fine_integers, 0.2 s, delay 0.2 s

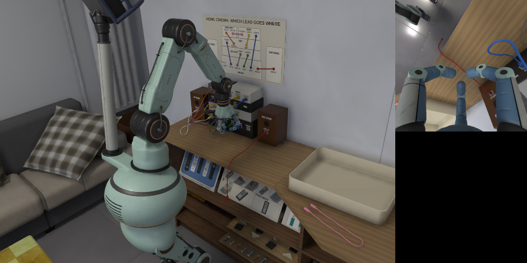R 410 -21 164, 10 0 -100, 99 11 10, 22, tips 0 -19 133, 16 9 132, -16 10 133. Base. Camera -712 -991 923, 61 65 -45, 70 -71 -7
41046,-2100,16372,20492,22830,1020,2209,0,-1932,13266,1640,916,13219,-1645,958,13275,0,0,0

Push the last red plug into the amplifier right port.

37858,-6505,8646,22356,22625,-882,2227,0,-1927,13266,1630,916,13224,-1635,958,13282,4,-1,1
